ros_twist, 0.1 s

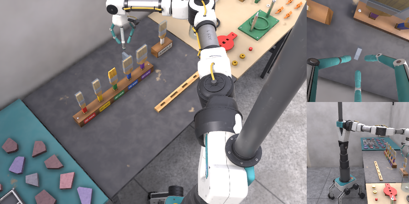R 414 -721 132, 0 1 -100, 76 65 1, 38, tips 0 -26 199, 22 13 199, -22 13 199. Base. Camera 185 285 1188, 4 -53 -84, -100 -8 0

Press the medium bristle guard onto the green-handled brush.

twist: {linear: {x: 0.001, y: 0.004, z: -0.083}, angular: {x: 0.00, y: 0.02, z: 0.23}}
gripper: {position: 0.038}
thumb: {thumb_x: 0.000, thumb_y: 0.000, thumb_z: 0.000}
index: {index_x: 0.000, index_y: 0.000, index_z: 0.000}
middle: {middle_x: 0.000, middle_y: 0.000, middle_z: 0.000}
cmd_vel: {linear: {x: 0.000, y: 0.000}, angular: {z: 0.00}}
